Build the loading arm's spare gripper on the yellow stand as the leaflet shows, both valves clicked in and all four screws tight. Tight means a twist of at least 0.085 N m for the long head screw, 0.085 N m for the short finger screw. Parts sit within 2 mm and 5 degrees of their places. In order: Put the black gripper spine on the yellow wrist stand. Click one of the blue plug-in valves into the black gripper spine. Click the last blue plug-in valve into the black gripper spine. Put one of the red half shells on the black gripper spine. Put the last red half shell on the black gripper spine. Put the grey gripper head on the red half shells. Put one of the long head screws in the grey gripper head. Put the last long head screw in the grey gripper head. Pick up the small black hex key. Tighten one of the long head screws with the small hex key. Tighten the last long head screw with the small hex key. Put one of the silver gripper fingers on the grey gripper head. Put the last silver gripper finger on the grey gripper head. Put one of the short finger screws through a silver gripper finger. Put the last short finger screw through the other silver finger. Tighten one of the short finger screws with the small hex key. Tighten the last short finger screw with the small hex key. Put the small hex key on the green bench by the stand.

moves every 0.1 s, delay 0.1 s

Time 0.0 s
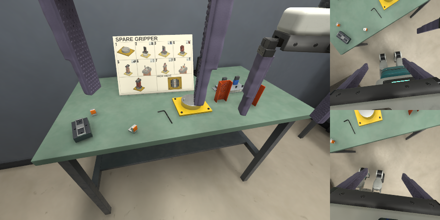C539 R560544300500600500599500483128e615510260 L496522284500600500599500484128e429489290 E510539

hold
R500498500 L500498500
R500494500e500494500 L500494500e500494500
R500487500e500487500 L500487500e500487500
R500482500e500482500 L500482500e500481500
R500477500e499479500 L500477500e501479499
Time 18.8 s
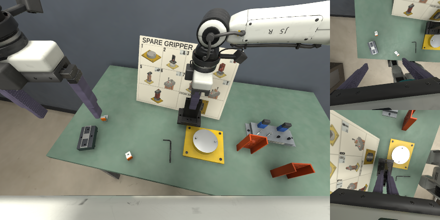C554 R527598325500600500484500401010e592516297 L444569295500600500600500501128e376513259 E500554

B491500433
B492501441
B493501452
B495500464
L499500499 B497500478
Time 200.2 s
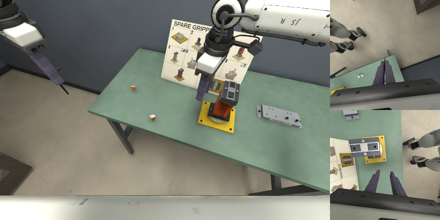C554 R534594333501600499442500419037e598522294 L415575331500600500416500555004e379512265 E500554

R457526501501514500500
R457526502500514501500e463511512
R456525502500513501500
R456525501501513500503
R456525501501514500500
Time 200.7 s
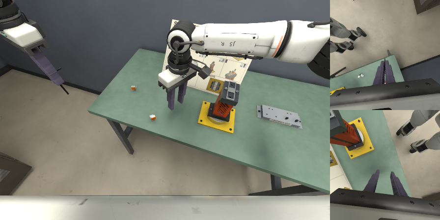C554 R510608333501600499422500437040e576529301 L415576331500600500416500555004e379512265 E500554

R458524501501513501500
R465523501501511501500
R473522501501508500500
R484519501501504501500
R493515500501502501500
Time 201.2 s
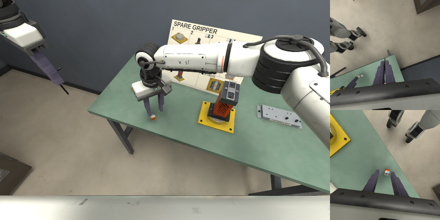C554 R490621333501600499410500455043e555537301 L415576331500600500416500555004e379512265 E500554

R499508500
R500503500
hold
hold
hold
hold
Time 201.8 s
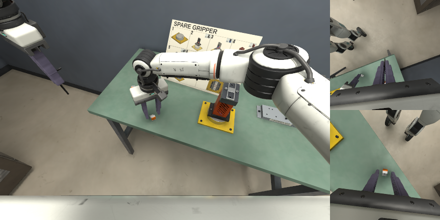C554 R488626333500600500410500457043e554540301 L415576331500600500416500555004e379512265 E500554

R500509502
R500518502500499500500
R500519500
R500514500
R500508500
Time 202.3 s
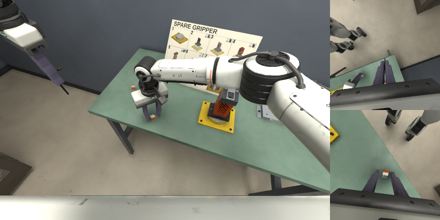C554 R488632334500600500410500456043e552543300 L415576331500600500416500555004e379512265 E500554

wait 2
R500500500500500500460
R501500500500500500460
R500500500500500500460
hold
R500500500500500500469
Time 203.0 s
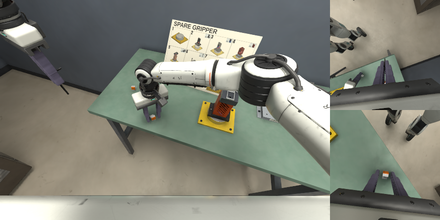C554 R488634334500600500410500456031e552544300 L415576331500600500416500555004e379512265 E500554

hold
R500498500
R500490500
R500483500
R500482500
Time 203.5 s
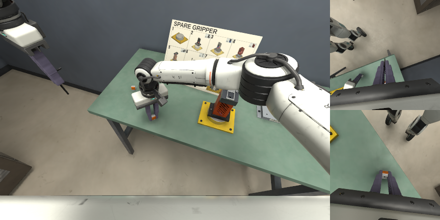C554 R488632334500600500410500456019e553543300 L415576331500600500416500555004e379512265 E500554

R500486500
R500492499
hold
hold
hold
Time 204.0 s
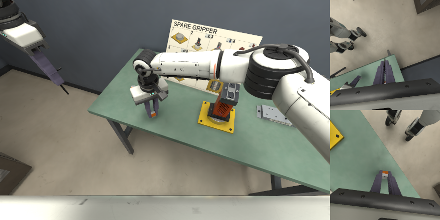C554 R488626333500600500410500456019e554540301 L415576331500600500416500555004e379512265 E500554

R508493500500492500500
R518485500500483500500
R527478500500475500500
R532475500499470500500
R535473501499468499500
